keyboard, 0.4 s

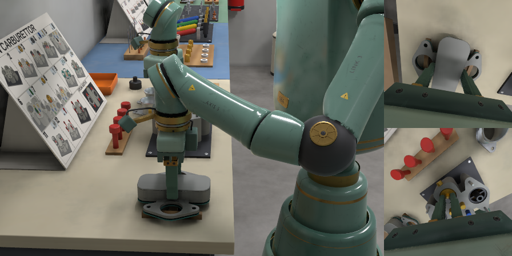R -68 430 1138, 0 100 0, 43 0 90, 13. L -37 488 846, 0 100 0, 6 0 100, 60. Base. Camera 529, 0 40 92, 100 1 0

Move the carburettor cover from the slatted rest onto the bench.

R> r4 z11 L> x6
